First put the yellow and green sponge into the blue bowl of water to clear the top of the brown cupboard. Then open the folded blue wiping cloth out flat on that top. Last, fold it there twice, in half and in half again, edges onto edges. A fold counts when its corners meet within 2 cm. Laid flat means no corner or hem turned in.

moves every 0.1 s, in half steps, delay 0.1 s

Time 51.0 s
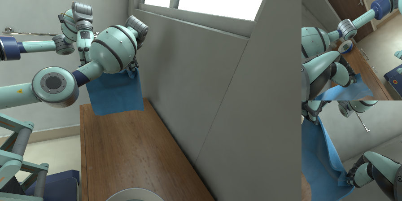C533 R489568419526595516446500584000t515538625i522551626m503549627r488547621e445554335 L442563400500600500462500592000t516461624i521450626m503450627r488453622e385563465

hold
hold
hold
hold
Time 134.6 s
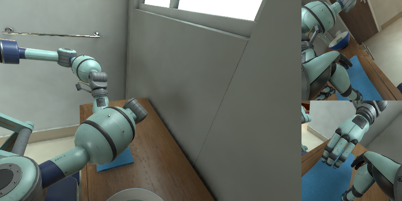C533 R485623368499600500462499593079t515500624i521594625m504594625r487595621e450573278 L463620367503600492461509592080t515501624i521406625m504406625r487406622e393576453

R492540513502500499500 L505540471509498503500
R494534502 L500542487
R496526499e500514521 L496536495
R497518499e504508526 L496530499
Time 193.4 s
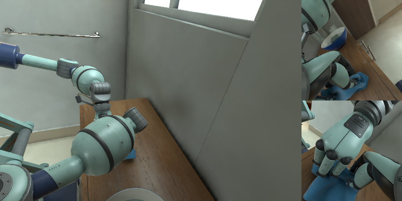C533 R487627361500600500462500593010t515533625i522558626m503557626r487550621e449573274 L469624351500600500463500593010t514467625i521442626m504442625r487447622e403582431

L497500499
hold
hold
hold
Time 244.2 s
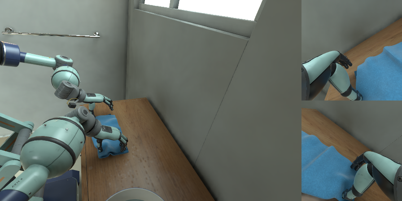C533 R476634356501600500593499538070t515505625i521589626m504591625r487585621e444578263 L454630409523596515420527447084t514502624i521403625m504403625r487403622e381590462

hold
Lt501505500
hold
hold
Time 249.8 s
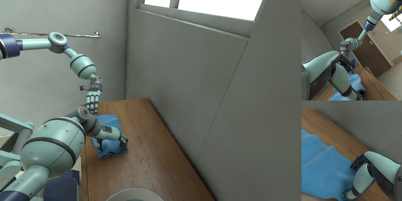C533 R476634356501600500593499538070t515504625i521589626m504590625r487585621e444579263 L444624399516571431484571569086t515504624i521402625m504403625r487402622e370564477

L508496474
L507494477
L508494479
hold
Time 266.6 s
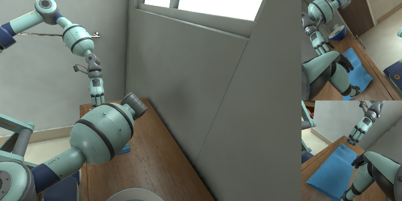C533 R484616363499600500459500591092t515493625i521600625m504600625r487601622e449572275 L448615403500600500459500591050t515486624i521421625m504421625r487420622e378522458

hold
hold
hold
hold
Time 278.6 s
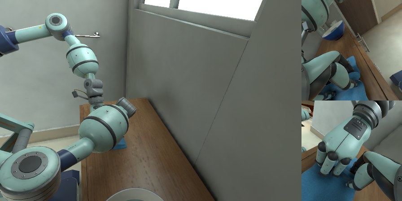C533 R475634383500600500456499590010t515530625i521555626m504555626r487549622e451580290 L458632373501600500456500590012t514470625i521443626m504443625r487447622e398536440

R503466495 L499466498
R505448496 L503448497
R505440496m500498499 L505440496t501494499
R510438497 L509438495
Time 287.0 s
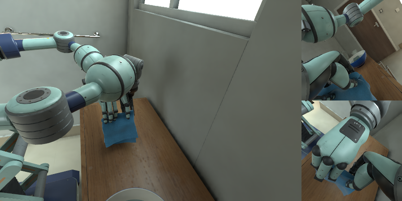C533 R489604375519587454467550580010t515530625i521555626m504555625r487548622e452553306 L472602364519587454467550580012t514469625i522442626m504442626r487448622e392556456

hold
hold
hold
hold
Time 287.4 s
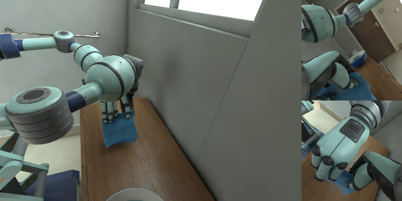C533 R489604375519587454467550580010t515530625i521555626m504555625r487548622e452553306 L472602364519587454467550580012t514469625i522442626m504442626r487448622e392556456

hold
hold
hold
R491510511 L491508511
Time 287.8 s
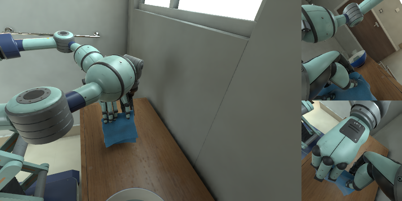C533 R489604375519587454467550580010t515530625i521555626m504555625r487548622e452553306 L472602364519587454467550580012t514469625i522442626m504442626r487448622e392556456

R485522526 L485520526
R479530540 L478530543
R476530550 L475530552
R474532555 L474532555
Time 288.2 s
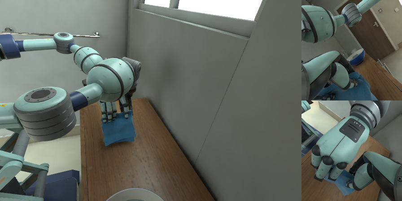C533 R487609381518587454467550580010t515530625i521555626m504555625r487548622e452555310 L469607371519587454467550580012t514469625i522442626m504442626r487448622e390558460

R472536555 L472534555500502500500
R473538553e483522577 L472538555
R473540553 L474540555
R473538553 L473540553
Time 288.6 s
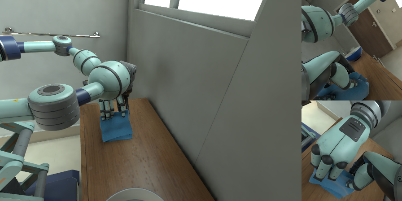C533 R482617393518587453467550580010t515530625i521555626m504555625r487548622e450559321 L464615383519587454468550580012t514469625i522442626m504442626r487448622e382565468

R474536550 L476534550
R475534546 L475536546
R477532539 L478532543
R481524531 L482526535
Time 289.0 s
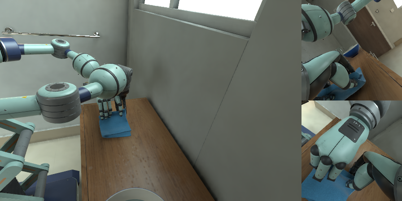C533 R477625404518587454467550580010t515530625i521555626m504555625r487548622e446563332 L460623394519587454468550580012t514469625i522442626m504442626r487448622e375571473

R485520524 L486520528
R488512516 L489512518
R490506507 L492508509
R492502501
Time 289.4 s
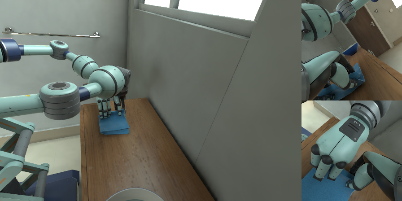C533 R475629410518587454467550580010t515530625i521555626m504555625r487548622e443566338 L458627399519587454468550580012t514469625i522442626m504442626r487448622e371574476

L496498499
hold
hold
hold
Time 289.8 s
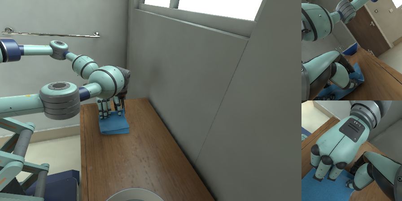C533 R475630410519587454467550580010t515530625i521555626m504555625r487548622e443567339 L457627400519587454468550580012t514469625i522442626m504442626r487448622e371574476

L497498499
hold
hold
hold
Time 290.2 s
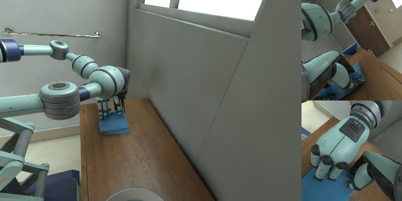C533 R475630410519587454467550580010t515530625i521555626m504555625r487548622e443567339 L458627400519587454468550580012t514469625i522442626m504442626r487448622e371574476

hold
hold
hold
hold
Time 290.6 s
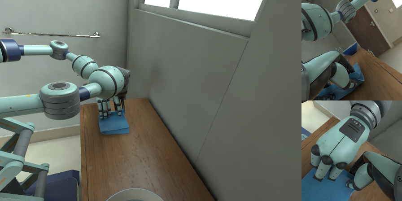C533 R475630410519587454467550580010t515530625i521555626m504555625r487548622e443567339 L458627400519587454468550580012t514469625i522442626m504442626r487448622e371574476

hold
hold
hold
hold
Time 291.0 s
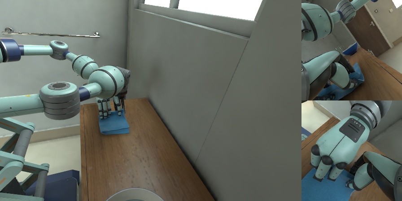C533 R475630410519587454467550580010t515530625i521555626m504555625r487548622e443567339 L458627400519587454468550580012t514469625i522442626m504442626r487448622e371574476

hold
hold
hold
hold
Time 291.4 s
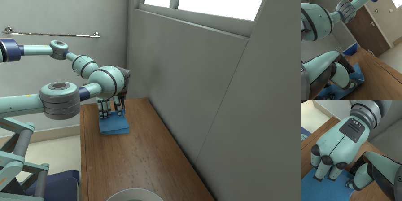C533 R475630410519587454467550580010t515530625i521555626m504555625r487548622e443567339 L458627400519587454468550580012t514469625i522442626m504442626r487448622e371574476

hold
hold
hold
hold
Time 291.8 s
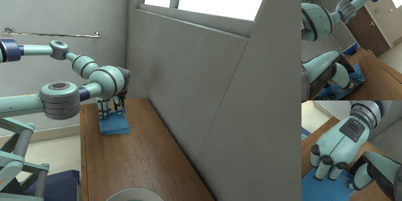C533 R475630410519587454467550580010t515530625i521555626m504555625r487548622e443567339 L458627400519587454468550580012t514469625i522442626m504442626r487448622e371574476

hold
hold
hold
hold
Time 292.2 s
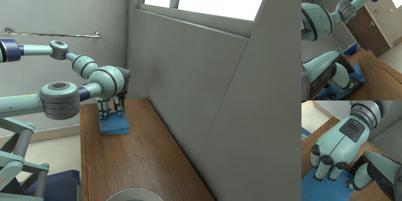C533 R475630410519587454467550580010t515530625i521555626m504555625r487548622e443567339 L458627400519587454468550580012t514469625i522442626m504442626r487448622e371574476

hold
hold
hold
hold
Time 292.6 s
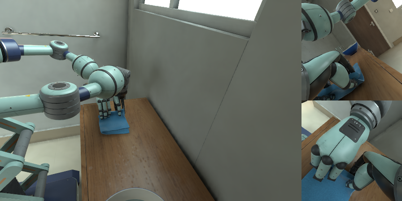C533 R475630410519587454467550580010t515530625i521555626m504555625r487548622e443567339 L458627400519587454468550580012t514469625i522442626m504442626r487448622e371574476

hold
hold
R494498500t500505499i500498499m500499500r500501500 L495498504t501495499i499503499m500501500
R493498504t500501499i500504500m500505500r499508501 L494498506t501502499i500496500m500494500r500493501
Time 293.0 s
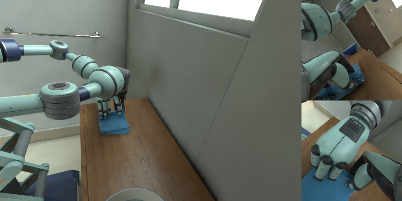C533 R475630410519587454467550580010t515530625i521555626m504555625r487548622e443567339 L458627400519587454468550580012t514469625i522442626m504442626r487448622e371574476

R492498507t500494499i500514500m500514500r499520502 L492498509t501511499i500485500m500485500r500482501
R489498506t500491499i499517500m500516500r499521500 L492498509t501515499i500480499m500485499r500478500
R489498506t499491500i499514499m500513500r501514499 L492498509t501514500i499483499m500485500r501484499
R491498505t500495500i500507499r501508498 L494498508t500508500m500491500r501491498
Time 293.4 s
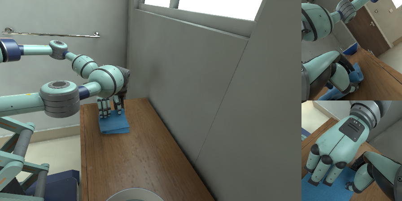C533 R474630412519587454467550580031t515524624i521570626m504569626r486568623e442567341 L457627402519587454468550580039t515481625i521426626m504428625r487429623e369574477

R490498503t500498500i500502499r501505499 L494498508t500503500r501494499
R489498504 L494498508
R489496506 L492498509r500497500
R489492506 L493496511
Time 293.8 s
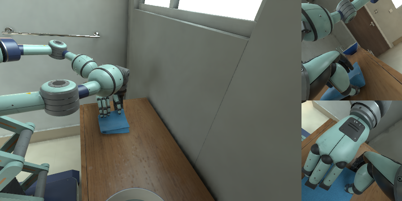C533 R473630414519587454467550580038t515521624i521573625m504573626r487574621e440567343 L456627404519587454468550580050t515486625i521420626m504421625r488421622e368574477

R490476503504500501500 L492476513
R492456501509500503500 L489454518500498500500
R496440495514504504500 L484440528500494500500
R499434490516510505500 L479438534501488502500
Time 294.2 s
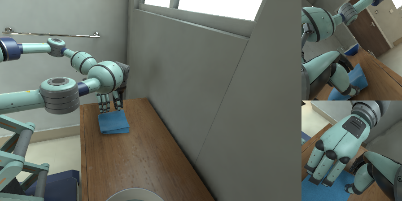C533 R473624416517589457467546582038t515520624i521573625m504573626r487574621e440565343 L454621407519587454467550580050t515486625i521420626m504421625r488420622e365572479

R499448490514520504500 L480452530503478501500
R501470491509530501500 L482470523503468503500
R501480491508534499500e505492490 L483480518503464503500
R503480491508534499500 L483480520503462503500
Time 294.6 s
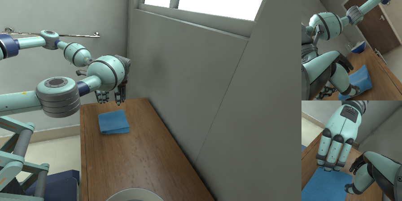C533 R473615415509593463480538591038t515520624i521573625m504573626r487574621e445561335 L451612414526588459452548573050t515486625i521420626m504421625r488420622e356563484

R504480486508534499500 L481480519503464503500
R504482486509534501500 L481480519503464503500
R504482486509534501500 L481482519503462503500
R502482487508532499500 L483482518503462503500
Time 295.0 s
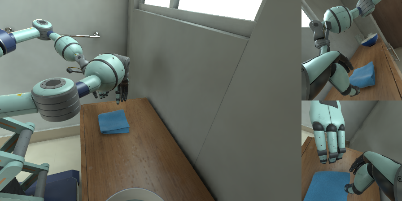C533 R474611413500595468504532595038t515520624i521573625m504573626r487574621e448558328 L448609419533589469432545558050t515486625i521420626m504421625r488420622e348551486

R502484487508532499500 L483480518503466503500
R503484489506530500500 L483482518504468501500e512432471
R503488491504522501500 L486486515504474501500e509464482
R500490494504514501500 L489492512503480503500e508492493
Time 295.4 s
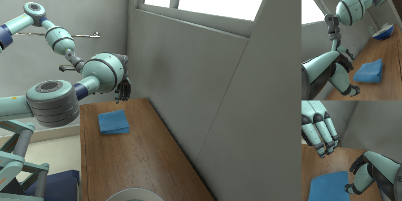C533 R475608411493596474525527593038t515520624i521573625m504573626r487574621e450557322 L445606423539590480420544540050t515486625i521420626m504421625r488420622e346532481

R499494496502508499500 Le511506501
L496498501
hold
hold
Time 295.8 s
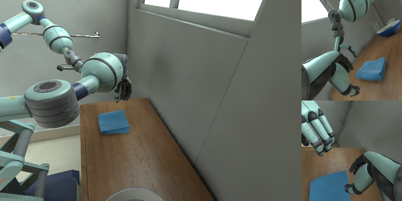C533 R476607410492597475529526592038t515520624i521573625m504573626r487574621e450556320 L445605425539591483417542535050t515486625i521420626m504421625r488420622e345529481

hold
hold
R496498495 L497498497
L499498496
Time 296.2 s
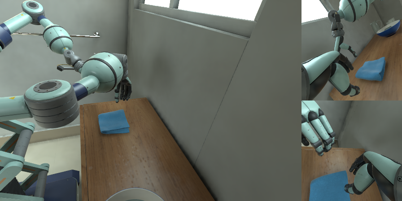C533 R476608410492597475529526592038t515520624i521573625m504573626r487574621e450556320 L444605425539591483417542535050t515486625i521420626m504421625r488420622e345529481

hold
hold
hold
hold
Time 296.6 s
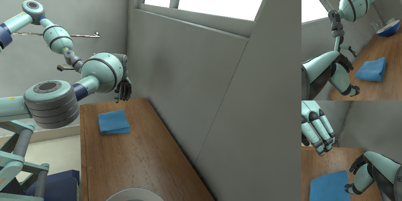C533 R476608410492597475529526592038t515520624i521573625m504573626r487574621e450556320 L445605424539591483417542535050t515486625i521420626m504421625r488420622e345529481

hold
hold
R498502492502508499500 L497494503499492503500t500501500m500499500r500499500
R500506487505518496500 L496490508496486506500e513496494
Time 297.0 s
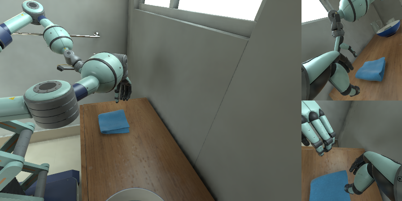C533 R476608410492597475530526592038t515520624i521573625m504573626r487574621e450556320 L445605424539591483416542535050t515486625i521420626m504421625r488420622e345529481

R502510480506526494500e503504484 L495486512492480509500e509498495
R503512476508532493500e504502480 L495484516489474512500e507496496
R503512476508534493500 L496484520488472514500e509492495
R503514476508536491500 L496484520488472514500e510490493
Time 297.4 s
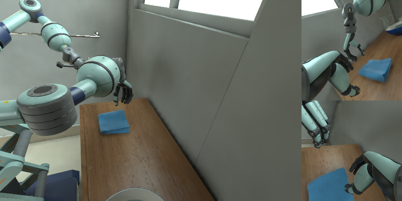C533 R477610406492598482549520585038t515520624i521573625m504573626r487574621e451555313 L444603428535592483409537518052t515487625i521420626m504420625r488419622e343527480

R503514476508536491500 L496484520488472514500e511488490
R503514476508536493500 L493486519488470514500e513486489
R503514476508536493500 L494484521490470514500e513484489
R503514476508536491500 L492484521488472514500e511486490
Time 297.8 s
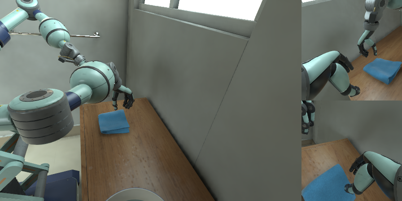C533 R478614402493599490570512570038t515520624i521573625m504573626r487574621e452554307 L443600432529594481404528495052t515487625i521420626m504420625r488419622e341524479

R503516476508536491500 L492484526483476512500e503496497
R501514479508536493500 L490486528478482509500e494508506
R500516481508536493500 L488488533473486507500e485522513
R499518484508534493500 L486488534468490506500e480530517
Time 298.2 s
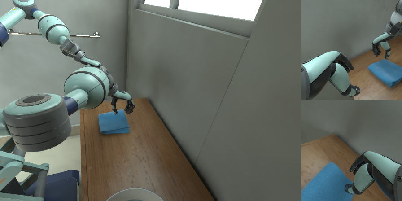C533 R479617397497600497587504549038t515520624i521573625m504573626r487574621e452555303 L442597437524593472405518476052t515487625i521420626m504420625r488419622e337524480

R502532480504522494500 L484490535468490506500e480532517
R505546477 L484490535468490506500e482532516
R506548479 L485490532468492504500e485540518
R502540487 L486490530470494503500e487548519
